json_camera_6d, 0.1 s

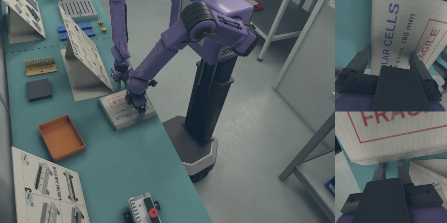R -223 -118 1348, -7 69 72, -85 33 -40, 31. L -148 -11 1217, -18 53 83, -49 -78 39, 94. Base. Camera 1820, 10 -65 -75
{"right": {"position": [-0.223, -0.118, 1.348], "rotation": [0.518, 0.644, -0.562, -0.852, 0.333, -0.404], "gripper": 0.031}, "left": {"position": [-0.148, -0.011, 1.217], "rotation": [-0.854, 0.336, -0.398, -0.490, -0.778, 0.393], "gripper": 0.094}, "base": [0.000, 0.000, 0.000]}

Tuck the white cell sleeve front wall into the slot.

{"right": {"position": [-0.222, -0.115, 1.346], "rotation": [0.519, 0.637, -0.571, -0.853, 0.336, -0.400], "gripper": 0.031}, "left": {"position": [-0.149, -0.013, 1.219], "rotation": [-0.855, 0.336, -0.396, -0.487, -0.783, 0.387], "gripper": 0.094}, "base": [0.000, 0.000, 0.000]}
